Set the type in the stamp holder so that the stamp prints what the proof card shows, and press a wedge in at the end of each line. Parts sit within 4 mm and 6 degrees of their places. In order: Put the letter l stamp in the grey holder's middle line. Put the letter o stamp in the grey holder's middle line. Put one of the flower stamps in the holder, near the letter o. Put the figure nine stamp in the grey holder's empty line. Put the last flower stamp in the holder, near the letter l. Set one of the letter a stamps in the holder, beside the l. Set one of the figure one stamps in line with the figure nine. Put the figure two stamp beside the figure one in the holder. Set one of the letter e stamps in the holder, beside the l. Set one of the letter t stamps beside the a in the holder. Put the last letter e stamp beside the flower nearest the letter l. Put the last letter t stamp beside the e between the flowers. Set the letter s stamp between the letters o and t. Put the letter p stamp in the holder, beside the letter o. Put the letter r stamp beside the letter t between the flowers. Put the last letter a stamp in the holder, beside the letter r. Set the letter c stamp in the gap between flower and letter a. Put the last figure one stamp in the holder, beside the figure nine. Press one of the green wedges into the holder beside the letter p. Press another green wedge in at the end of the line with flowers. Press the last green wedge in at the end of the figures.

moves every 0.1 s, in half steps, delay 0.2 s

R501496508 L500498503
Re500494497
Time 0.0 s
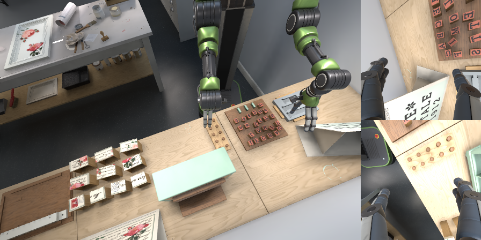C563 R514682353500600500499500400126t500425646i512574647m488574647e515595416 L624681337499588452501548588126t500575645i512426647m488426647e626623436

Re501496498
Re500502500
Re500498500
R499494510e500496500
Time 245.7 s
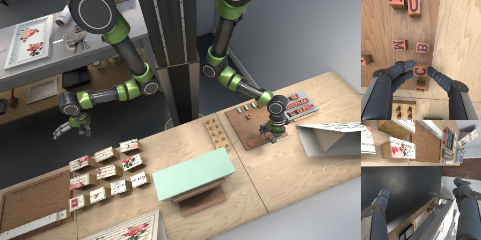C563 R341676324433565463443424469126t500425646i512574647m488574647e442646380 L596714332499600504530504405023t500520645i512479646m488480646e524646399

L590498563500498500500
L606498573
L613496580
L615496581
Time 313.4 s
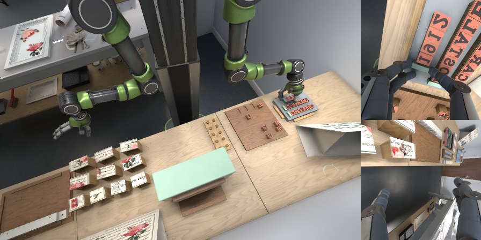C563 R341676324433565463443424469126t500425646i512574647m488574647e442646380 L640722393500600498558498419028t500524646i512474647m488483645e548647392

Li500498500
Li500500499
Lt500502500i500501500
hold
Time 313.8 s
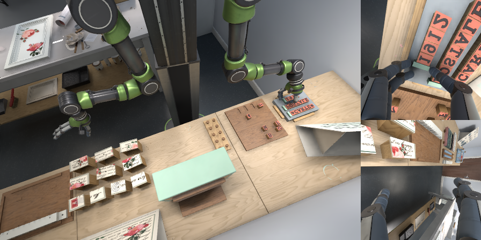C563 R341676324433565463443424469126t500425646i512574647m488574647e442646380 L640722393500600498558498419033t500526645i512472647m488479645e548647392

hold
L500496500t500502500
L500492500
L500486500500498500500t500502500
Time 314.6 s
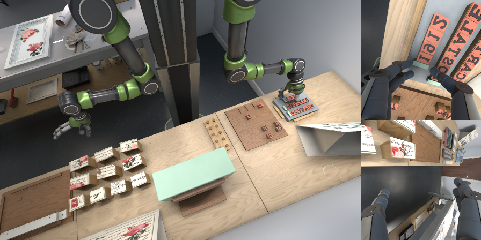C563 R341676324433565463443424469126t500425646i512574647m488574647e442646380 L640720393500600499560499420030t500525645i512476647m488480646e547647391

L498496496506474505500t500496501i500506500m500505500
L500498497505480504500t500495500i500506500m500506500
L500500500503486503500t500494500i500505500m500506500
L500500500502492501500t500494500i500506500m500505500
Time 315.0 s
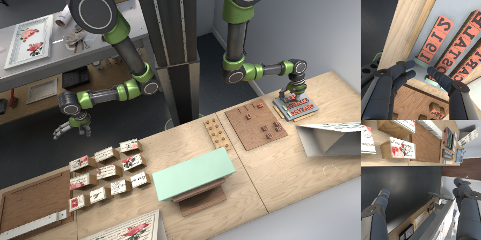C563 R341676324433565463443424469126t500425646i512574647m488574647e442646380 L640719392497600502571503430018t500520646i512483647m488485647e546647391

Lt500494500i500506500
Lt500497500i500502500
Lt500494498i500504498m500505498
Lt500497500i500502500m500501500
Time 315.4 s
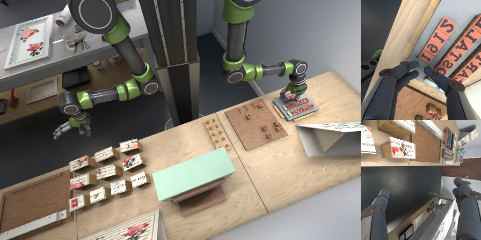C563 R341676324433565463443424469126t500425646i512574647m488574647e442646380 L640719392497600503573504431007t500514646i512488647m488489647e545647391

Lt500496498i500504499m500503499
Lt500494497i500506498m500505498
L499502502t500501500i500499500m500499500
L499504502t500503502
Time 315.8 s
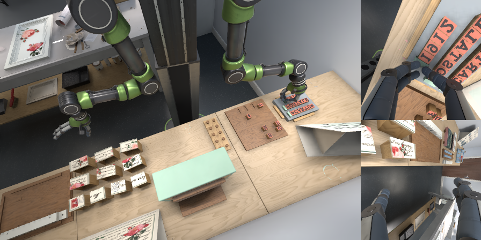C563 R341676324433565463443424469126t500425646i512574647m488574647e442646380 L640719392497600503573504431000t500508644i512492646m488493646e545647391

L500506500
L500506500m500498501
L500506500
hold
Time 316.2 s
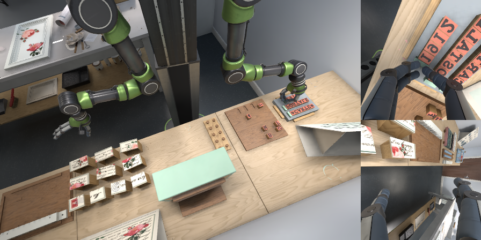C563 R341676324433565463443424469126t500425646i512574647m488574647e442646380 L640720392497600503573504431003t500511646i512490646m488491646e546647391

L499506502
hold
L497508503
L497510503
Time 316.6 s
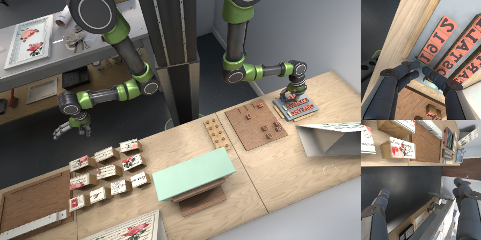C563 R341676324433565463443424469126t500425646i512574647m488574647e442646380 L640720392497600503573504431003t500511645i512490646m488490647e546647391

L497512503
L497514503
L500500503500500500500
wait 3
L499500502t500502501
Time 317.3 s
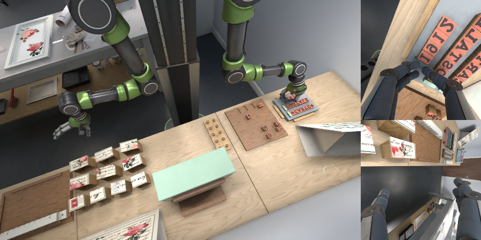C563 R341676324433565463443424469126t500425646i512574647m488574647e442647380 L640720392498600502573503431003t500511645i512490646m488490647e546647391

hold
L496498502502500501500
L497494503
L499484502503502500500
L503470503503504497500
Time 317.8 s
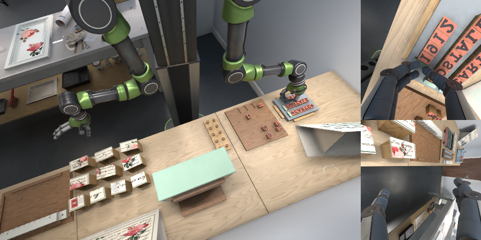C563 R341676324433565463443424469126t500425646i512574647m488574647e442646380 L640720393497600503573504431004t500512646i512490646m488490647e546647391

L506456502505508494500t500505500i500494501m500494500
L510444503508512491500t500513499i500486500m500486500
L513434506511516491500t500504499i500495500m500495500
L518426507513520488500t500508500i500491500m500491500
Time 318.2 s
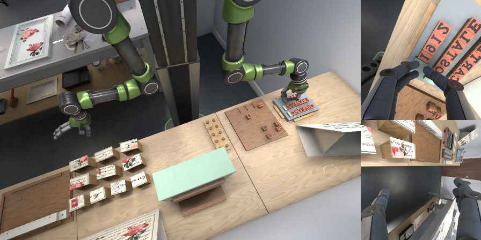C563 R341676324433565463443424469126t500425646i512574647m488574647e442646380 L641713393501600506569504428020t500520646i512482647m488482647e544647390

L522420508516524484500t500504500i500495500m500495500
L525418508515526482500t500513500i500487500m500487500
L526418509515526479500t500504500i500496500m500496500
L525422508514526480500t500510500i500490500m500490500
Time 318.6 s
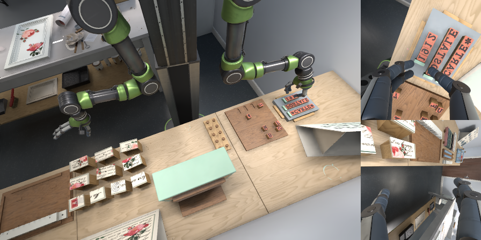C563 R341676324433565463443424469126t500425646i512574647m488574647e442646380 L645701394511599513560504420037t500528646i512473647m488473647e544647390

L523428507514524480500t500515500i500485500m500485500
L519436506511522483500t500523500i500477500m500477500
L516446506510518485500t500526500i500474500m500474500
L512458505508514488500t500525500i500477500m500476500
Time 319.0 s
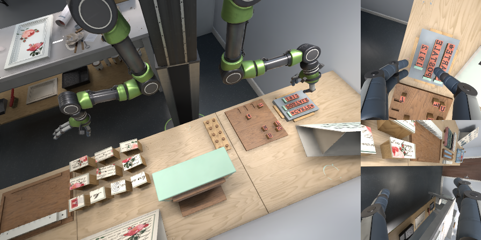C563 R341676324433565463443424469126t500425646i512574647m488574647e442646380 L649691395522596518551505414066t500543646i512459647m488459647e543648390

L509472505505510491500t500522500i500479500m500479500
L505484504
Lt500509499i500489499m500490499
hold
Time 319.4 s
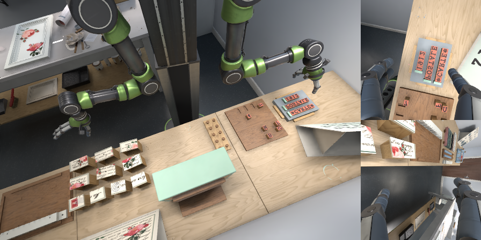C563 R341676324433565463443424469126t500425646i512574647m488574647e442646380 L651685396528594520545505411122t500571646i512431647m488431647e543648390

hold
Lm500499500
hold
hold
